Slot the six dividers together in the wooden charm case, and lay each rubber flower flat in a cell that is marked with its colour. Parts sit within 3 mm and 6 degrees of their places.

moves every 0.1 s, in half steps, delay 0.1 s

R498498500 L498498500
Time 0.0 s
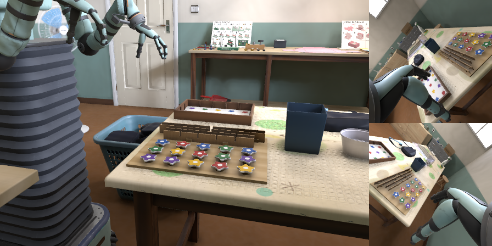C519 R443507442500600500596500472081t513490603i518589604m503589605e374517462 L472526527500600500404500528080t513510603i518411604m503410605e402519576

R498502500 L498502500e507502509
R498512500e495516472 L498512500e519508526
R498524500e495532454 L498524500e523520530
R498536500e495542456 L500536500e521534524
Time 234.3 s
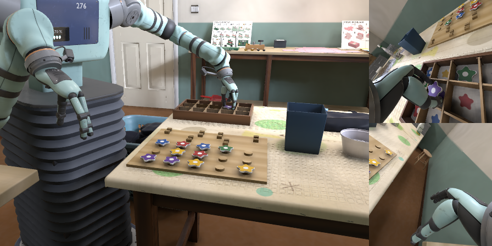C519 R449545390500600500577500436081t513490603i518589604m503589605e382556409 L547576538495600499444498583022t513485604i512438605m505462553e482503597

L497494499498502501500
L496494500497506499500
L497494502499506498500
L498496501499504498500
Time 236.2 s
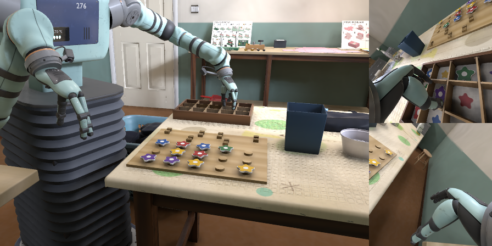C519 R449545390500600500577500436081t513490603i518589604m503589605e382556409 L546575538496600498447500585027t512488604i512433606m505463557e481505597

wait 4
Lt501501500
hold
hold
L497490499
L496482498
L498478492m500500501
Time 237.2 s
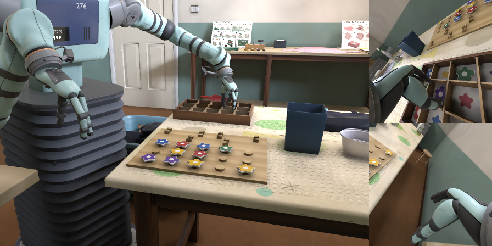C519 R449545390500600500577500436081t513490603i518589604m503589605e382556409 L546574538496600498447500585028t513488604i512432606m505463558e481503597

L497478483500502500500i501500500m500500503
L497482467500504500500m500500504
L497488451500506500500
L496492437500508500500
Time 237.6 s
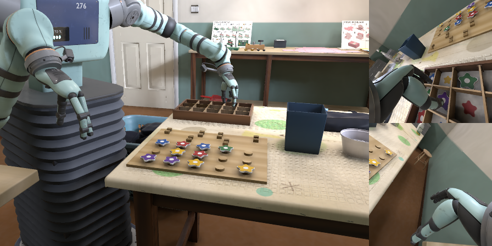C519 R449545390500600500577500436081t513490603i518589604m503589605e382556409 L546571532496600498449500586028t513488604i513433606m505464561e485501596

L496494429499508498500
L494494418499510498500i500501500
L495494411501510497500
L495494411501510497500m500500501
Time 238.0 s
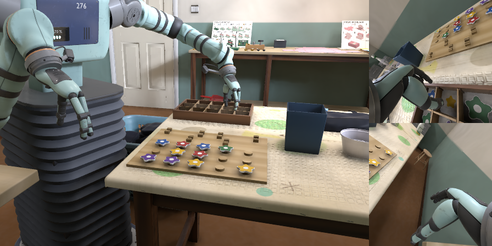C519 R449545390500600500577500436081t513490603i518589604m503589605e382556409 L546571515496600498455500589028t513488604i513433606m505463562e495504589

L495494411499512498500e538542453
L494496409499512498500
L492498410499512498500
L492496410500510500500
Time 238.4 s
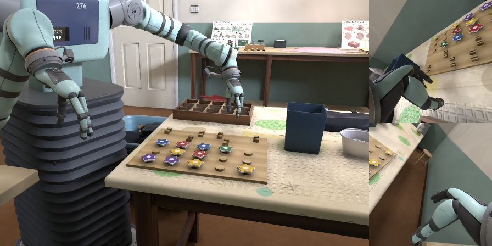C519 R449545390500600500577500436081t513490603i518589604m503589605e382556409 L545571495497600499463500593027t513488604i513433606m505463563e503513577

L493492407500510500500
L494492409499512498500
L493494412499512498500
L493496412499510498500
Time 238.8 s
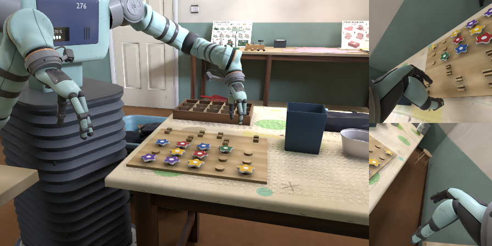C519 R449545390500600500577500436081t513490603i518589604m503589605e382556409 L544570475497600500471499596027t513488604i513433606m505463563e510520562

L495496411499510498500
L494496409499512498500
L491496408499512498500
L492496410499510498500
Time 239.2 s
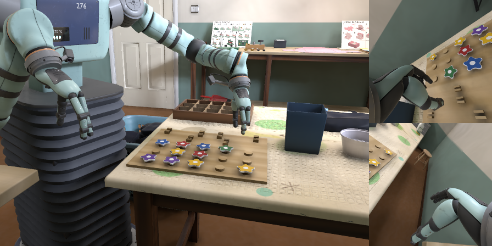C519 R449545390500600500577500436081t513490603i518589604m503589605e382556409 L543571455498600500480499598027t513488604i513433606m505463563e515525544

L492496410499510498500
L494496409499510498500
L495496411498510497500
L494500418498510497500
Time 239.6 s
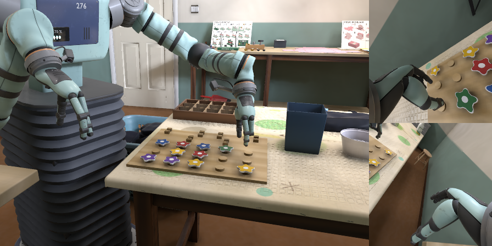C519 R449545389500600500577500436081t513490603i518589604m503589605e382556409 L542571434498600500488499599027t513488604i513433606m505463563e516526524

L495506427499508498500
L495510443499506498500
L496512461499506498500
L498510476
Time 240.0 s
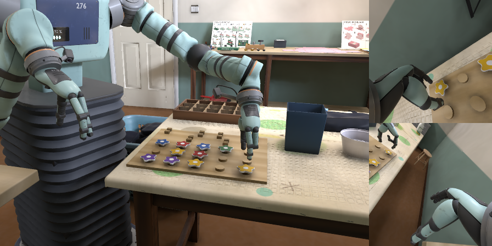C519 R449545389500600500577500436081t513490603i518589604m503589605e382556409 L541573419499600501494499600027t513488604i513433606m505463563e514525509

L498504488
L498500497
hold
hold
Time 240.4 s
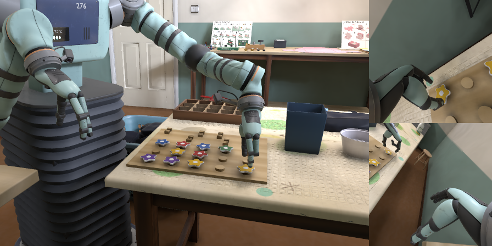C519 R449545389500600500577500436081t513490603i518589604m503589605e382556409 L541575417499600500495500600027t513488604i513433606m505463563e514525507

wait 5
L499496503
hold
hold
hold
L498502504t500502500i500498500
L496508505
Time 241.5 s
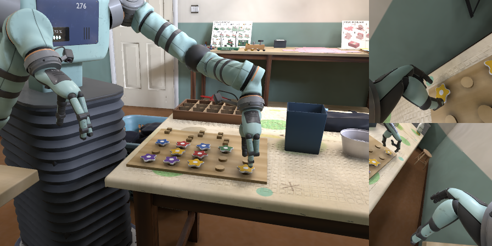C519 R449545389500600500577500436081t513490603i518589604m503589605e382556409 L541575417499600500495500600027t513488604i513433606m505463563e513525508

L496510505
L498512504499500498500
L497514502
L497514502
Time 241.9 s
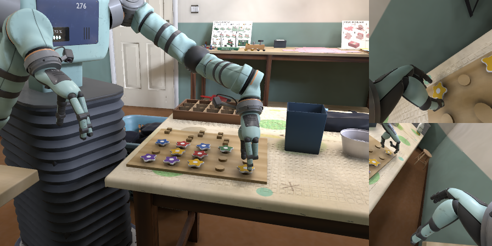C519 R449545389500600500577500436081t513490603i518589604m503589605e382556409 L541578418500600500495500600030t513490604i513432606m505463563e512527508

L498510501
L498506501
L499502503
hold
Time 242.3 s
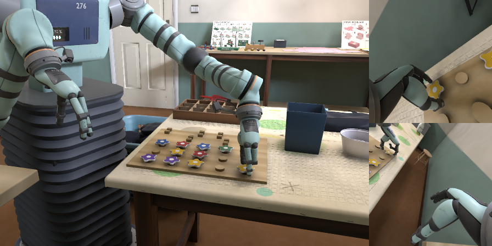C519 R449545389500600500577500436081t513490603i518589604m503589605e382556409 L541581418500600500495500600030t513490604i513432606m505463563e512528507

hold
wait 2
Lt500494500i500505500
hold
Li500505500
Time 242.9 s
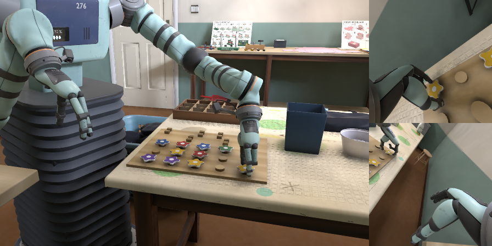C519 R449545389500600500577500436081t513490603i518589604m503589605e382556409 L541581418500600500495500600025t513487604i513435606m505463563e512528507

Lt500501500i500501500
Lt500497500i500505499m500500499
Lt500496500m500500497
Lt500494499i500505499
